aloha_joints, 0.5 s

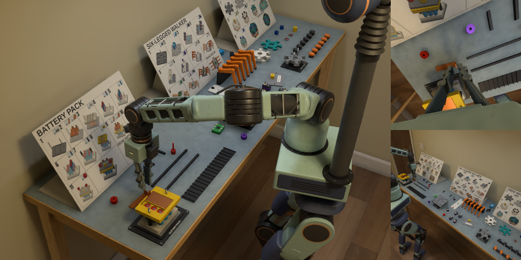R joints -66 63 -66 98 65 65 1, 506 200 64, 0 0 -100, -37 -93 0, 16. Torso joints 404. Base. Camera 46 1272 1173, 21 -76 -61, -96 -27 1
[-1.151, 1.104, -1.156, 1.718, 1.127, 1.133, 0.012, 0.12, 0.404, 0.000, 0.000, 0.000]

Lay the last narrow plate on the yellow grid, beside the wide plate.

[-1.120, 1.147, -1.092, 1.716, 1.168, 1.074, -0.016, 0.12, 0.404, 0.000, 0.000, 0.000]
